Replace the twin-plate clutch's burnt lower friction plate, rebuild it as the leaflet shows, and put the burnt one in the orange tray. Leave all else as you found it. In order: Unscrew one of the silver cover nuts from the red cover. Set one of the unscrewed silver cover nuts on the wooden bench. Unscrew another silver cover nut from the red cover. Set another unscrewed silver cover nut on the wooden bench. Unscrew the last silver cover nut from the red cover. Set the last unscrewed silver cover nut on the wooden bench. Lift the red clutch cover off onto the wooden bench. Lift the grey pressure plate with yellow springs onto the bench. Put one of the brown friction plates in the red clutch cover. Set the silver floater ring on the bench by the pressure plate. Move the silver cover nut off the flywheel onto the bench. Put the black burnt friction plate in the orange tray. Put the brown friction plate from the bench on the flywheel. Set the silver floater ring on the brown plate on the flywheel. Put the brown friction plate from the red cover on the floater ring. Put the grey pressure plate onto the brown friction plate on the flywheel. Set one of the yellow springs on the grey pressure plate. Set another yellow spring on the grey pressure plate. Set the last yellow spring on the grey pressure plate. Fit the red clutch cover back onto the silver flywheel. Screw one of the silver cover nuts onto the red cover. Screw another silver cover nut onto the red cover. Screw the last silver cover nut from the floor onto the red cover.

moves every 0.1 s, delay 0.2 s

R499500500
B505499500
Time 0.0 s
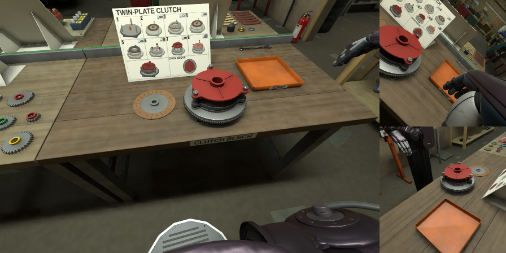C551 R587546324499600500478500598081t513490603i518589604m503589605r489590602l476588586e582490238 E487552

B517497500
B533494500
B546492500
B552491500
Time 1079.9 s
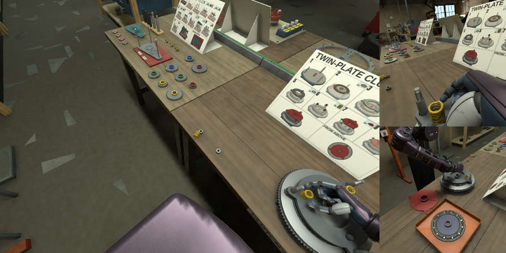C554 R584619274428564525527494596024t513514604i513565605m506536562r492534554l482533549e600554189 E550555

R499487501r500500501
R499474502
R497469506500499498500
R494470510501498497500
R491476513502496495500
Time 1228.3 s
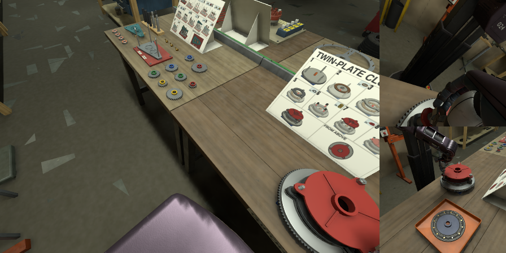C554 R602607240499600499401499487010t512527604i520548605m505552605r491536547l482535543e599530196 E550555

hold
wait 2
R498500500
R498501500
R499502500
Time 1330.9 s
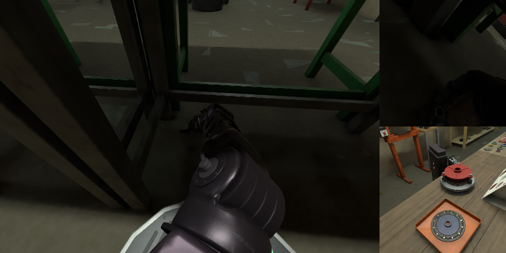C547 R500681401500600498487502599015t512525605i520553606m505553606r492534556l482533550e518586337 E438548

Rt501513496i499495498m500493497r500500497
Rt501511496
Rt500507498i500497499r500500498l501500498
Rr500500498
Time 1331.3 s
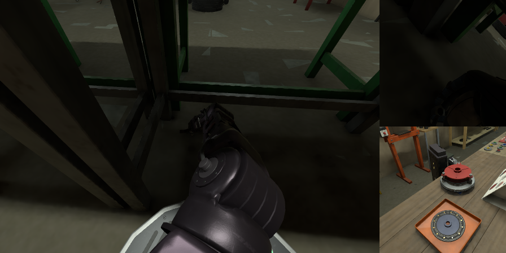C547 R500681401500600498487502599011t513528604i519551605m506552605r492534553l482533548e518586337 E438548

Rm499494498r500500498l501500498
Rr500500498l500500498
hold
Rr500500498l500500498
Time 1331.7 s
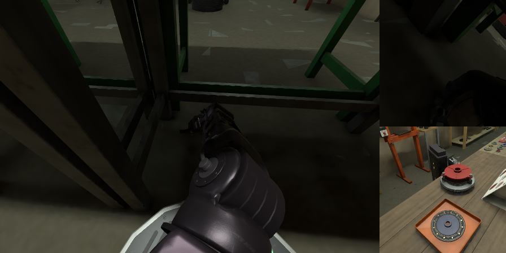C547 R500681401500600498487502599011t513527604i520550604m505552605r492534551l483533546e518586337 E438548

hold
hold
R500497500t499508498r500501499l500501499
R500494500
R500492500
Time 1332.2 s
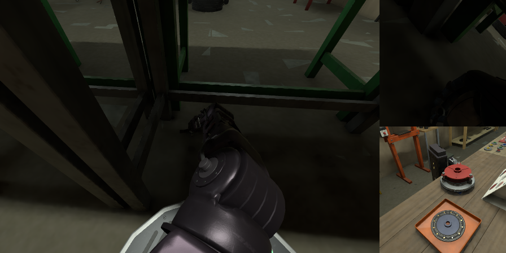C547 R500681401500600498487502599011t513527604i520550604m505552605r492533549l482533544e518586337 E438548

R500490499
R500488499r499501499l500501499
R500486499e509485506
R500483498e510482507
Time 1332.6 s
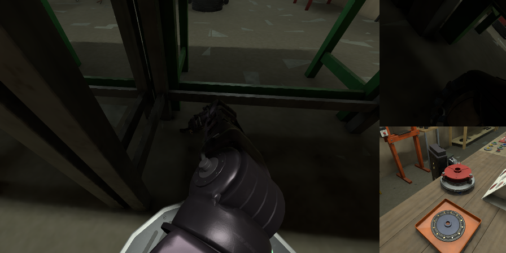C547 R500678401500600498487502599011t513528604i520550604m505552605r492534548l482534543e522582339 E438548

R501481497
R501480496
R500482495
R499488497
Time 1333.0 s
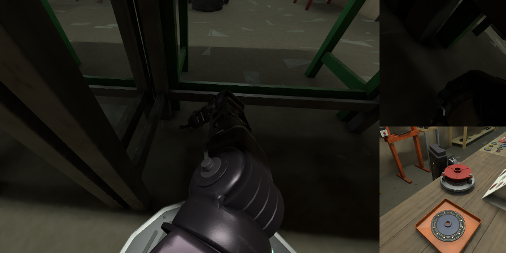C547 R500670400500600498487502599011t513528604i520550604m505552605r491535547l482535542e527573341 E438548

hold
R500499499
hold
hold
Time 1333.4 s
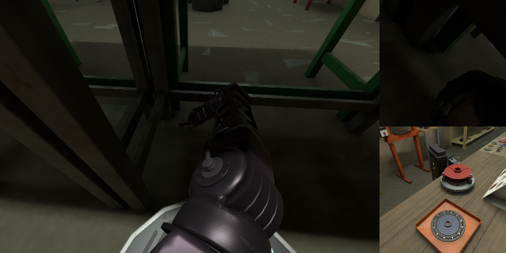C547 R500667399500600498487502599011t513528604i520550604m505552605r491535547l482535542e529571341 E438548

R503495496498500500500
R505490492495500499500
R506485490493499499500t498507498i500499500m500493497r500501500
R506484488493498499500
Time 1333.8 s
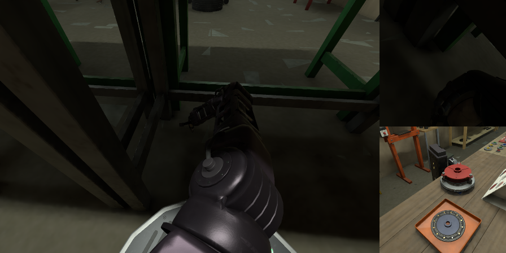C547 R501665398500600496487504599011t513528604i520550604m505552605r491535547l482535542e529570341 E438548

R507484487493498499500t498508497
R507484485492497499500t499509497i499498500
R507483484492496499500t499510497
R507482483493494499500t500510497i499497499m500492496
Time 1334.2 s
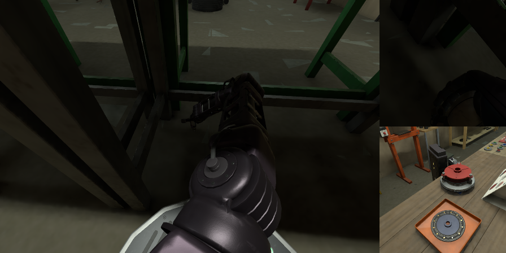C547 R504658392502599484484516598011t512528604i520550605m505552605r491536547l482535542e536561341 E438548

R507481483494493498500t500511496m500491496
R508479482494493499500
R508479483495492499500
R506481484497489499500
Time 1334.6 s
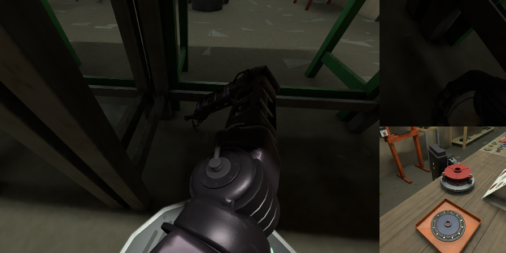C547 R507650385505597476476525594011t512528604i519550605m506552605r491536547l482535542e544555339 E438548

R505485486498487499500
R505487488498486500500t500509498i500499500m499493497
R505489489498486500500t500508498
R504490490498485500500
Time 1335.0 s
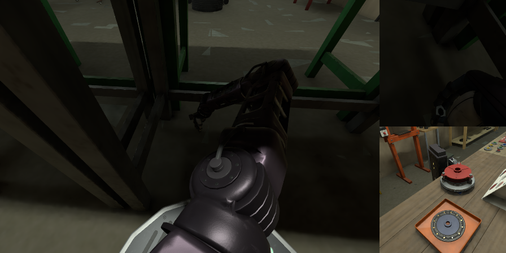C547 R509645379510596474463528589011t512528604i519550605m506552605r491536547l482535542e549551336 E438548

R504491490498484499500
R504492490499484499500
R504492490499484499500
R503492490499483500500e509498494
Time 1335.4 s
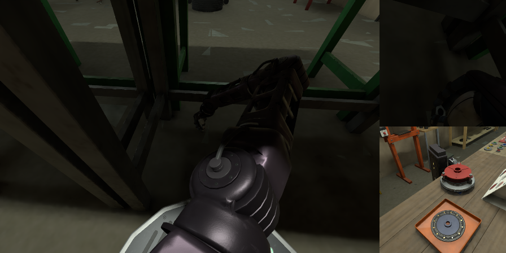C547 R512640375517595475443530576011t512527604i520550605m505552605r491536547l482535542e554547333 E438548

R504493491499483500500
R504494490499483500500
R505494489499482499500
R505494489500482500500
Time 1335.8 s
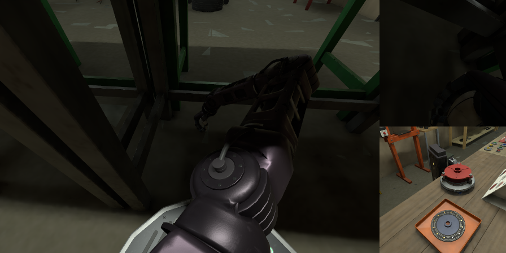C547 R513638372522595478428531562011t512527604i520550605m505552605r491536547l482535542e556546331 E438548

R505495489500482500500
R505495488499482500500
R504496488499482500500
R505496488500482500500
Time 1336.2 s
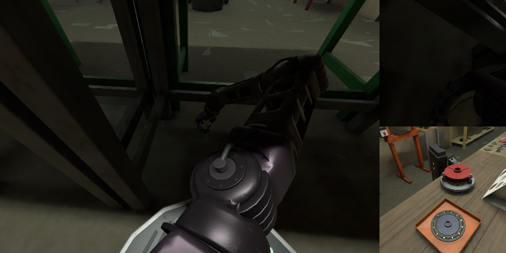C547 R515636367527595484415531542011t512527604i520550605m505552605r491536547l482535542e559545329 E438548

R505497488500482500500
R504497488500483500500
R503499492500489500500
hold
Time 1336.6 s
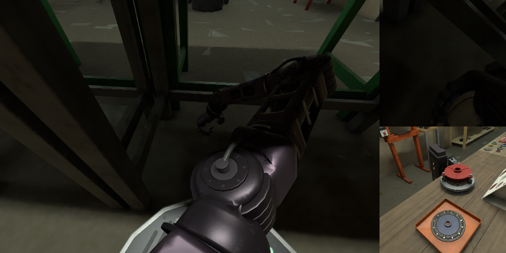C547 R518634362530595493406531516011t512527604i520550605m505552605r491536547l482535542e562544326 E438548

R500500499
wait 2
R502499495500493500500
R505498490500485500500
R506498487500482501500
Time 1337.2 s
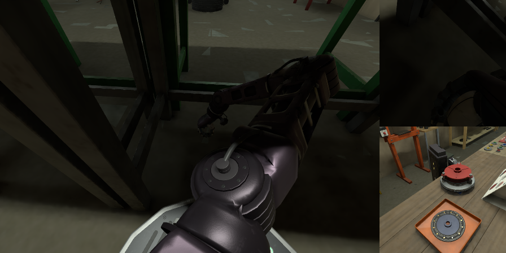C547 R518634361530595494406531512011t512527604i520550605m505552605r491536547l482535542e563544326 E438548

R506499487500482502500
R506500487499482502500
R506499488499482502500
R506499489499482502500
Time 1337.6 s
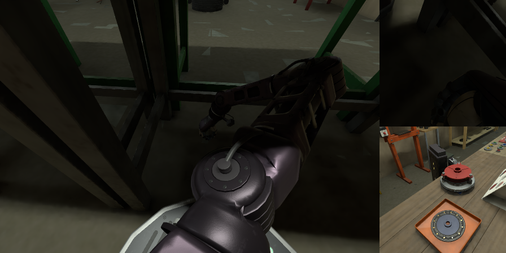C547 R520634357530595501405530491011t512527604i520550605m505552605r491536547l482535542e565544324 E438548

R506500489499482503500
R506500490499483503500
R506499490498483503500
R506499490498483503500
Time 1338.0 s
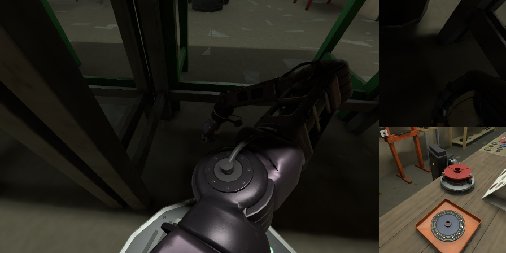C547 R523634352524597508411525463011t512527604i520550605m505552605r491536547l482535542e568545321 E438548

R505499491498483503500e504506496
R505499491498484503500
R505500491497484503500
R505500491497484503500
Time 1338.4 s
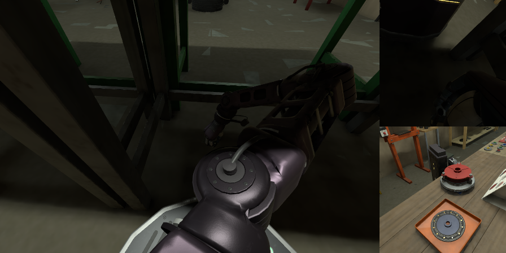C547 R525633348518598510420521444011t512527604i520550605m505552605r491536547l482535542e569545320 E438548

R504500491497484502500
R504500492497485502500
R504500492497485502500
R503499493497486502500
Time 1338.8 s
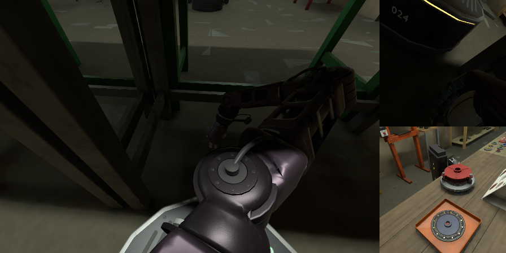C547 R527633344511599510436515425011t512527604i520550605m505552605r491536547l482535542e569547320 E438548

R503499493497486502500
R503499494497487502500
R504500494497487501500
R504499494497487501500
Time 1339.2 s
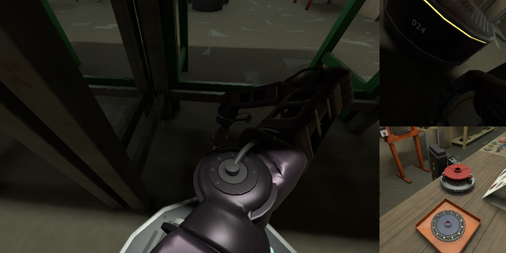C547 R528633342506599508450510414011t512527604i520550605m505552605r491536547l482535542e568547320 E438548

R503499494497488501500e493495507
R503499494497489501500e492494508
R503500494497489501500e492495508
R503500495497489501500e492497507
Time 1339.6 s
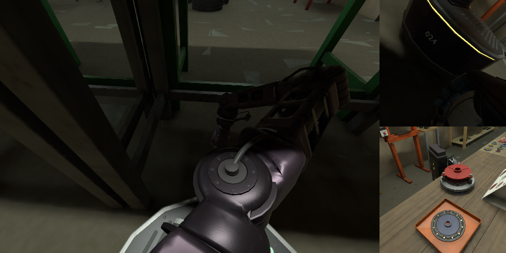C547 R529633339503600504468505405011t512527604i520550605m505552605r491536547l482535542e566546323 E438548

R502500495497490500500e493499507
R501500496497491500500t499507498e494499505
R501499497498492500500e494499506
R501501497498494500500e495500504
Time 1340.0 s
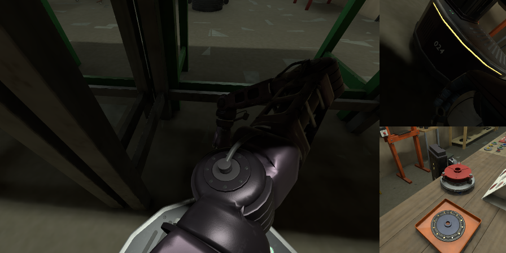C547 R530634336501600500483500402011t512527604i520550605m505552605r491536547l482535542e564545325 E438548

hold
hold
hold
hold
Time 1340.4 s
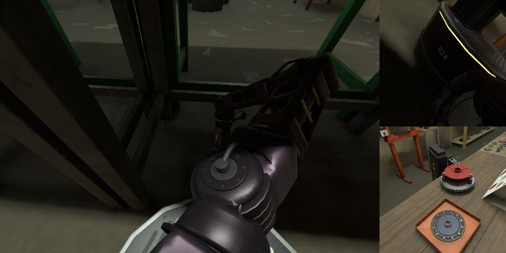C547 R531633336501600498489498401011t512527604i520550605m505552605r491536547l482535542e562544326 E438548

B497500500
B487501500
B473503500
B458504500
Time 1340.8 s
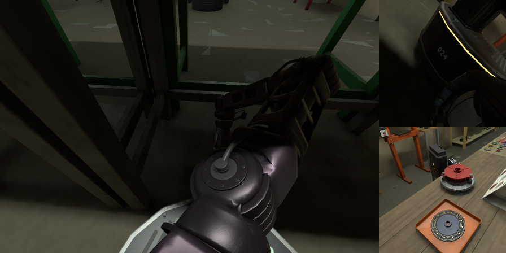C547 R531633335501600498489498401011t512527604i520550605m505552605r491536547l482535542e563544326 E438548

B448505500
B441505500
B438505499
B439505499
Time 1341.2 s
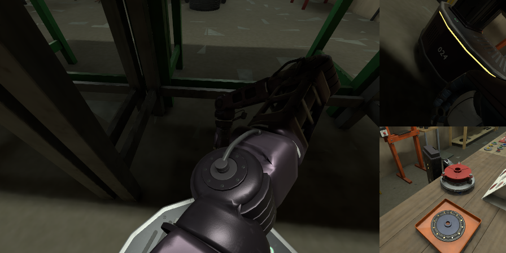C547 R531633336501600498489498401011t512527604i520550605m505552605r491536547l482535542e560544328 E438548

B443505500
B452505500
B463504500
B476502500
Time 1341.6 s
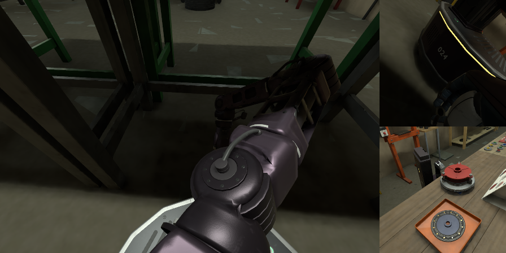C547 R530633336501600498489498401011t512527604i520550605m505552605r491536547l482535542e562544326 E438548

B490500499
B499500495
B501500487
B501500477
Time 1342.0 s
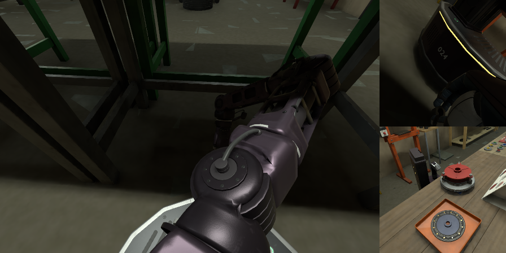C547 R530633336501600498489498401011t512527604i520550605m505552605r491536547l482535542e562544326 E438548

B500500468
B500500460
B500500451
B500500443
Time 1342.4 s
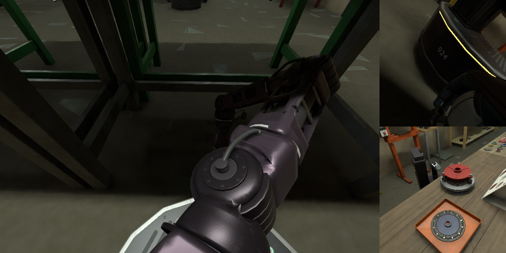C547 R531633336501600498489498401011t512527604i520550605m505552605r491536547l482535542e562544326 E438548

B500500437
B500500431
B500500426
B500500421
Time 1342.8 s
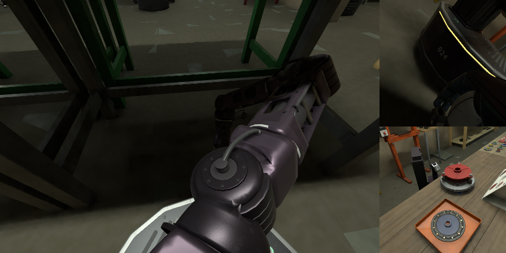C547 R531633336501600498489498401011t512527604i520550605m505552605r491536547l482535542e560544327 E438548

B500500420
B500500418
B500500415
B500500414
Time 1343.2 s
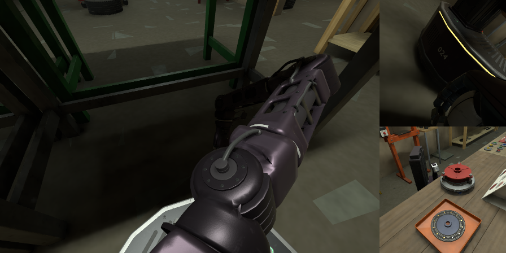C547 R531633336501600498489498401011t512527604i520550605m505552605r491536547l482535542e563544326 E438548

B500500415
B500500419
B500500423
B500500426
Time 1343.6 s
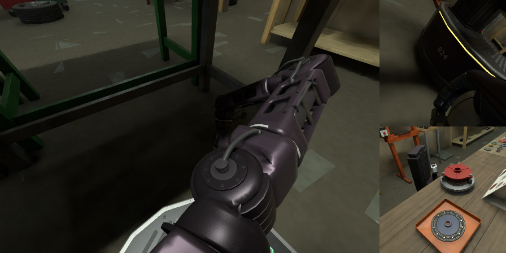C547 R531633336501600498489498401011t512527604i520550605m505552605r491536547l482535542e562544326 E438548

B500500430
B500500437
B500500443
B500500451
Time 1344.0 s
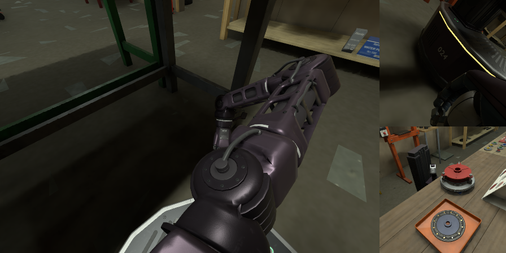C547 R531633336501600498489498401011t512527604i520550605m505552605r491536547l482535542e562544326 E438548

B500500459
B500500467
B500500476
B500500485
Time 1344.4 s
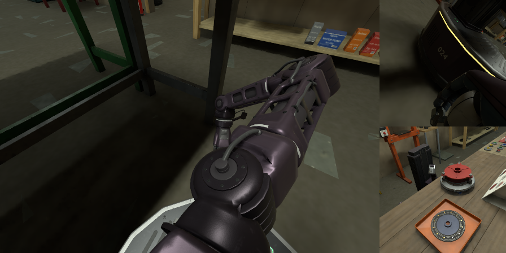C547 R531633336501600498489498401011t512527604i520550605m505552605r491536547l482535542e562544326 E438548

hold
hold
B500500500
R500499500
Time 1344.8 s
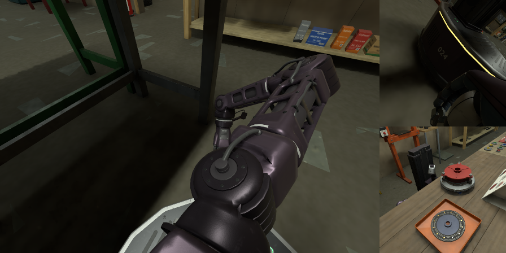C547 R531633336501600498489498401011t512527604i520550605m505552605r491536547l482535542e563544326 E438548

R500496500e500497500
R500493500e500493500
R500489500e499489501
R499486500e499487501
R499483499e499483501
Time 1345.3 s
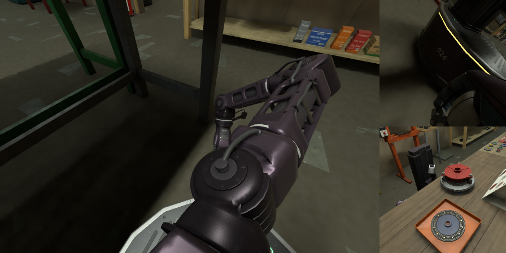C547 R531633336501600498489498401011t512527604i520550605m505552605r491536547l482535542e563544326 E438548

R500480499e500480500
R500476500e500478500
R500474500e501477499
R500472500e502476498
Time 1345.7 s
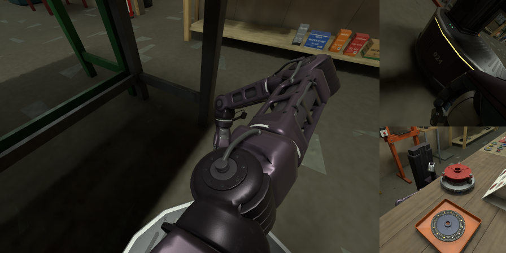C547 R531633336501600498489498401011t512527604i520550605m505552605r491536547l482535542e563543326 E438548

R500474500e501477499
R499477500e500478500
R499479500e499479501
R500479500e499479501
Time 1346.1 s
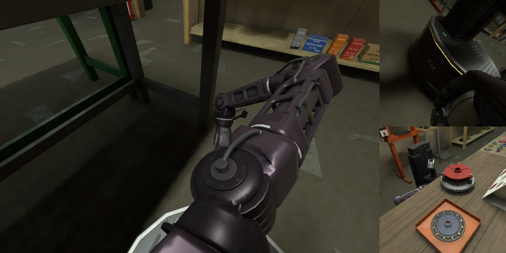C547 R531631336501600498489498401011t512527604i520550605m505552605r491536547l482535542e563542325 E438548

R500478500e500479500
R500478499e500479500
R500478499e500479500
R500479500e499479501
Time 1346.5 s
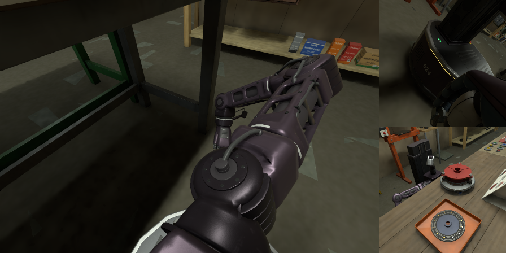C547 R531631336501600498489498401011t512527604i520550605m505552605r491536547l482535542e563543325 E438548

R499477500e499479501
R499478500e499479501
R500479500e500479501
R500478500e500478501
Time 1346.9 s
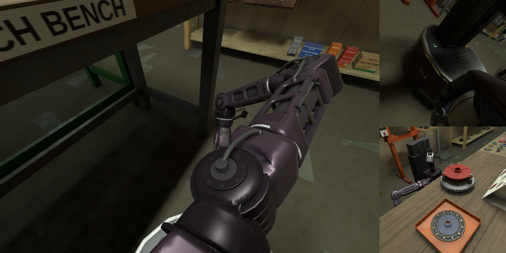C547 R531631336501600498489498401011t512527604i520550605m505552605r491536547l482535542e563542325 E438548

R499475500e500476500
R499476499e500477500
R500477499e500477500
R500477500e499477501
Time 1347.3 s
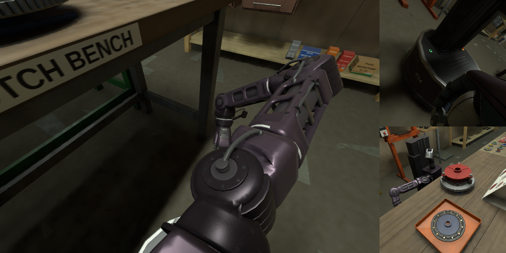C547 R531631336501600498489498401011t512527604i520550605m505552605r491536547l482535542e563543325 E438548

R500476500e499476501
R499476500e500477500
R499477499e500478500
R499478499e499479501
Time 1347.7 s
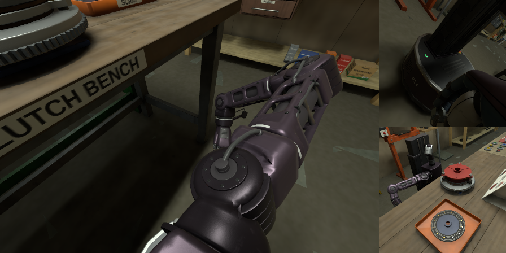C547 R531632336501600498489498401011t512527604i520550605m505552605r491536547l482535542e563542325 E438548

R500478500e499478501
R500477500e500478500
R500477500e500478500
R499478500e500478500
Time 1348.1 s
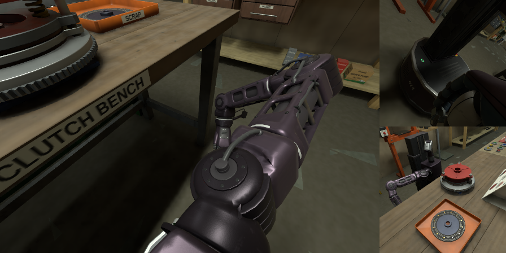C547 R531631336501600498489498401011t512527604i520550605m505552605r491536547l482535542e563543325 E438548

R499478500e499478501
R499476499e500477500
R500477499e500477500
R500477499e499478501
